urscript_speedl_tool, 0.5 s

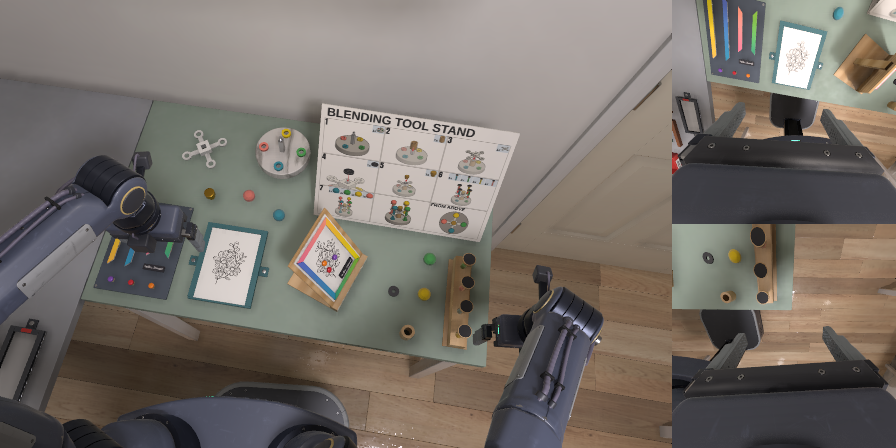R 322 877 119, 0 100 0, 100 0 -6, 110. L -299 793 279, 0 100 0, 100 0 -6, 110. Base. Camera 1105, 0 93 37, 100 0 0

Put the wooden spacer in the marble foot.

speedl(in_tool([0.004, -0.002, 0.000, 0.00, 0.00, 0.00]), a=5) # right
rq_move(0) # right
speedl(in_tool([0.004, -0.002, 0.002, 0.00, 0.00, 0.00]), a=5) # left
rq_move(0) # left
set_base([0.254, 0.117, -0.136])
